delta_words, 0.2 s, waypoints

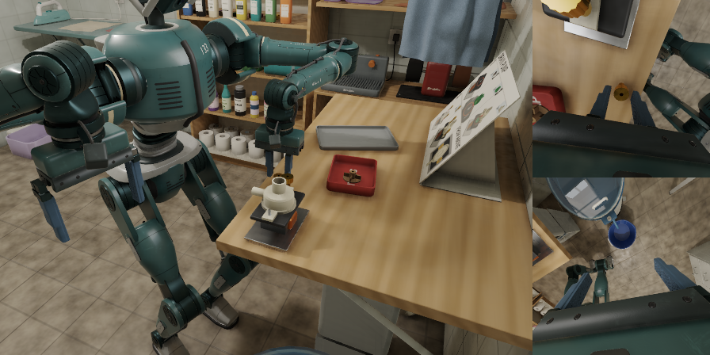R -244 346 446, 0 100 0, -65 0 -76, 110. L 30 514 821, -1 100 0, -93 -1 38, 36. Base. Camera 560, 0 54 84, 100 0 0

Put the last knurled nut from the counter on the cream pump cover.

L right 1 down 3 tipaway 0 B500500500
